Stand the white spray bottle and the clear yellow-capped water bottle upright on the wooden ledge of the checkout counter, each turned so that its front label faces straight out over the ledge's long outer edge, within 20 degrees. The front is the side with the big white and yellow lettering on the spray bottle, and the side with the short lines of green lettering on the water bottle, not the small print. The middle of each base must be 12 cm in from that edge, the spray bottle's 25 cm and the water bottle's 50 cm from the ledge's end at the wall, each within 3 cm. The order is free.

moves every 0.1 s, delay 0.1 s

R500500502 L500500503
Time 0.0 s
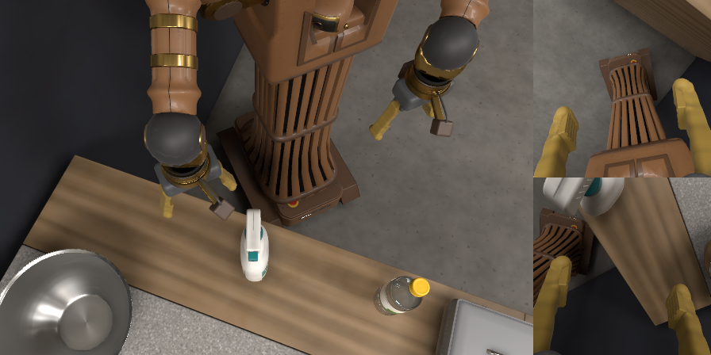C567 R474674313500600500410500457100e472587387 L565676351500600500409500458100e589596422

R500498502
R501496501500501500497
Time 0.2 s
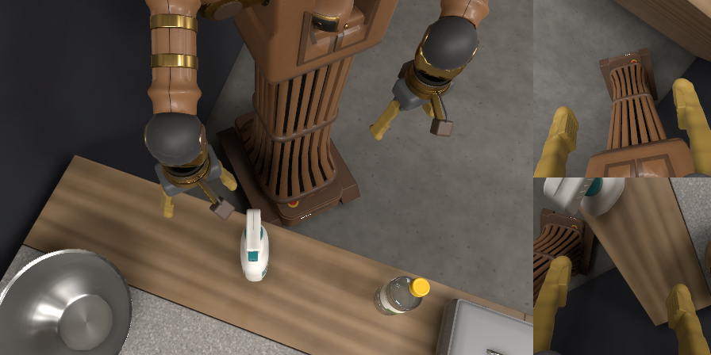C567 R474674313500600500410500457100e472587387 L565676351500600500409500458100e589596422

R505491499500504500500
R510486497499506500496
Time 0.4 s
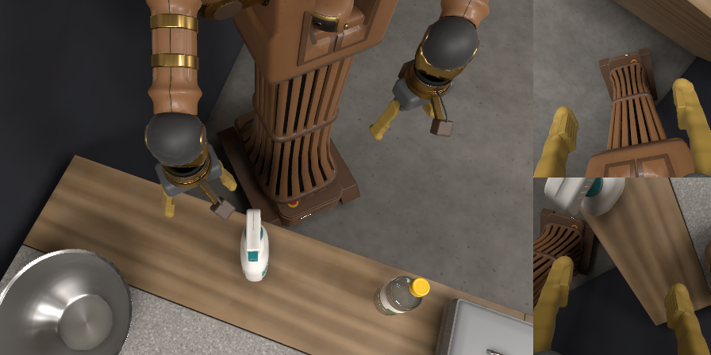C567 R475674313500600500409500458097e472587387 L565676351500600500409500458100e589596422

R515485495500509501500 L499499502
R519487492500511501494
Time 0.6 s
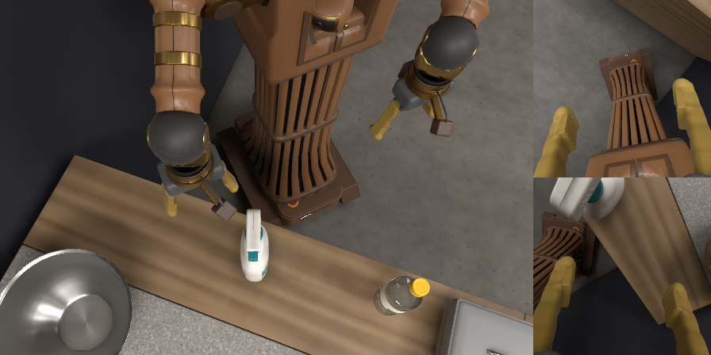C567 R476672312500600500408500461093e473587387 L565676351500600500409500458100e589596422

R522491490500513500500
R523495489500514500494
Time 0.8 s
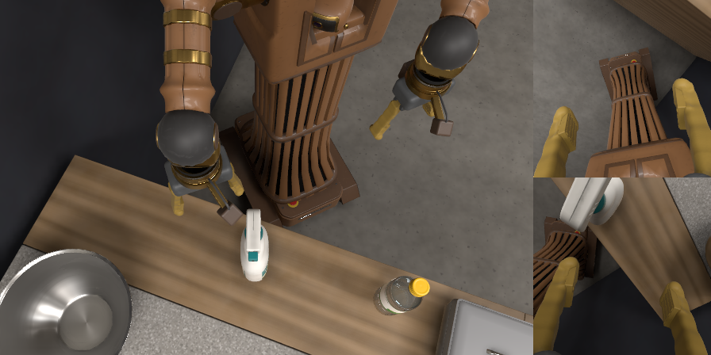C567 R479670310500600500406500467087e476587386 L565675351500600500409500458100e589596422

R524498489500515500500
R525499490500515500494
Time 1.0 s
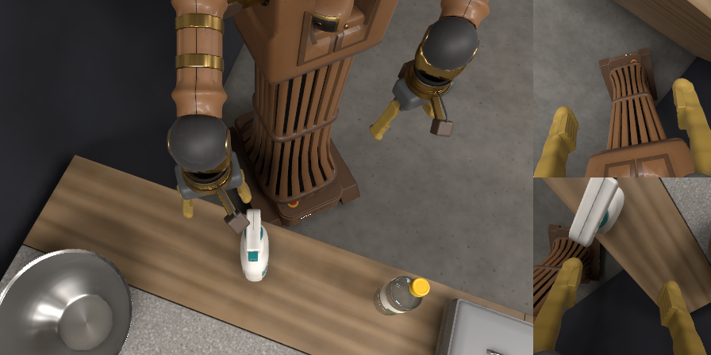C567 R483669308500600501403500475081e479588385 L565675351500600500409500458100e589596422

R526499490499515500500
R526498490499514500496
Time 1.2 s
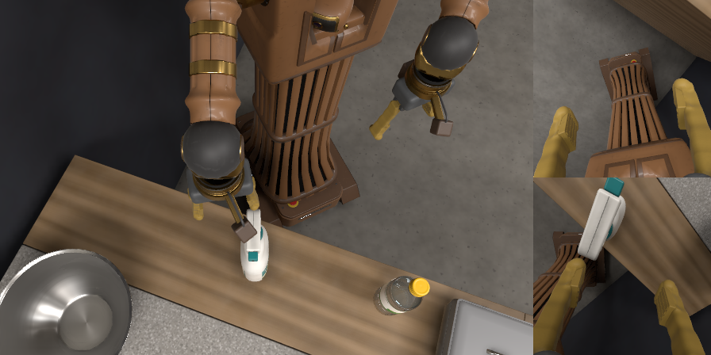C567 R487669306499600501401500483075e483589383 L565675351500600500409500458100e589596422

R523502491499512500500
R521508492500509499500
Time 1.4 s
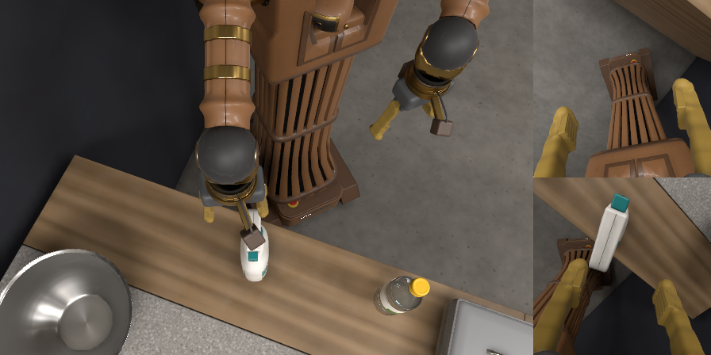C567 R491669304499600500400499491071e487590382 L565675351500600500409500458100e589596422

R516511493500507499500
R512512495
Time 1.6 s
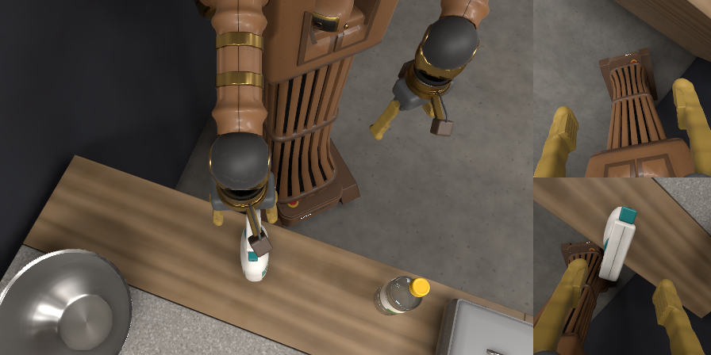C567 R495670303500600500400500496071e489591380 L565675351500600500409500458100e589596422

R507507498
R503504501
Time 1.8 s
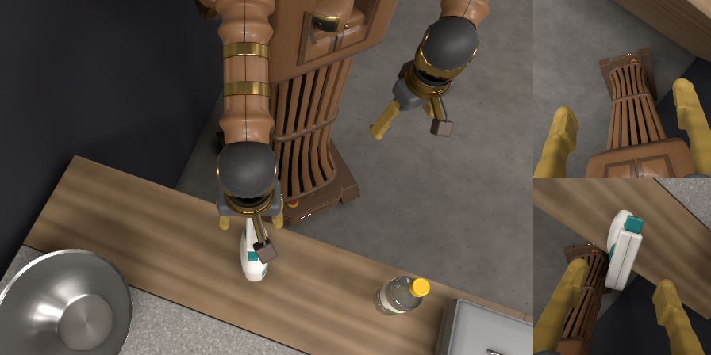C567 R497672301500600501400500498071e491593379 L565676350500600500409500458100e589596422

hold
hold
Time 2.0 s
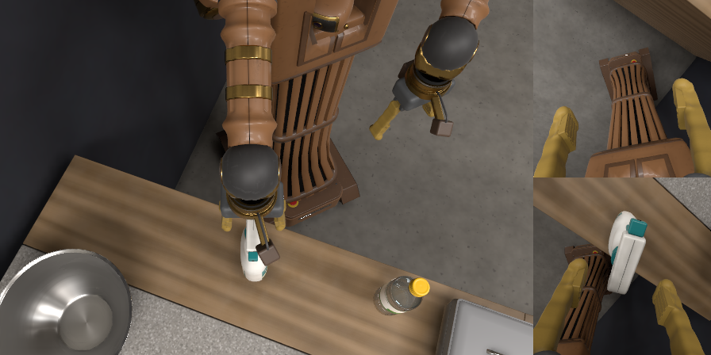C567 R497673301500600500400500498071e491593378 L565675351500600500409500458100e589596422

hold
hold
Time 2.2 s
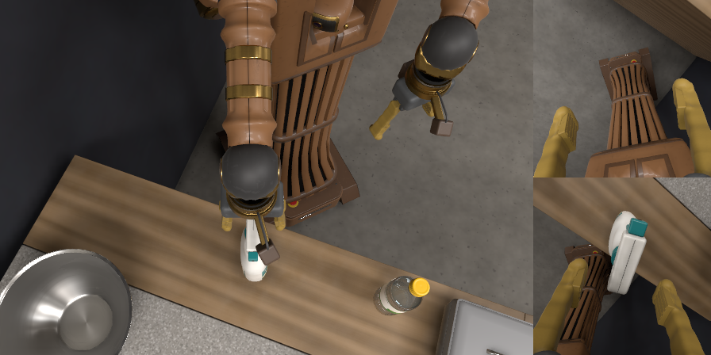C567 R497673301500600500400500498071e491593378 L565675351500600500409500458100e589596422

hold
hold
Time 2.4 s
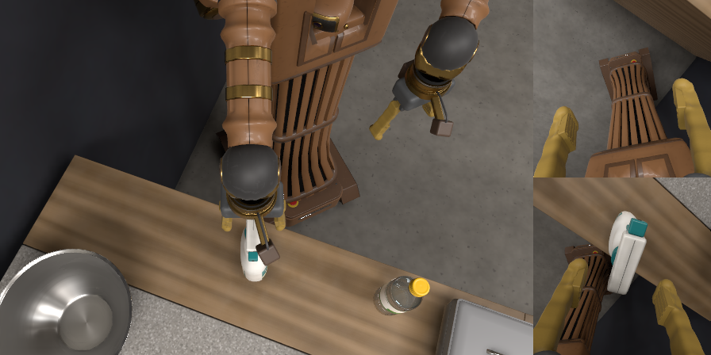C567 R497673301500600500400500498071e491593378 L565675351500600500409500458100e589596422

R499498503
R499498504
